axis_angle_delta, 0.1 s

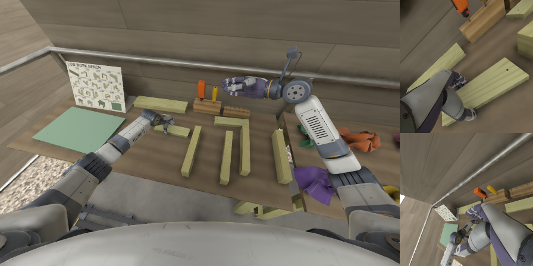R 573 -100 401, -1 99 -11, 93 -3 -37, 85, tips 15 -3 125, 21 97 126, 4 97 125, -13 97 122, -27 96 106. L 686 198 17, 0 0 -100, -96 27 0, 62, tips 15 -7 124, 21 -83 126, 4 -84 125, -12 -85 122, -28 -77 109. Base. Head 0 52. Camera 125 0 684, 62 0 -79, 0 -100 0

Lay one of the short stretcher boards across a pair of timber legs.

right position: 0.0 0.0 0.0; gripper: 8.6; thumb: 0.0 0.0 0.0; index: 0.0 0.0 0.0; middle: 0.0 0.1 0.0; ring: 0.0 0.0 0.0; little: 0.0 0.2 0.0
left position: 0.0 0.0 0.2; gripper: 4.3; thumb: 0.4 -5.0 -1.4; index: -0.1 2.4 -0.5; middle: 0.0 1.4 -0.3; ring: 0.0 0.6 -0.1; little: 0.0 -0.5 0.0
base: 0.0 0.0 0.0
head: -0.1 0.0
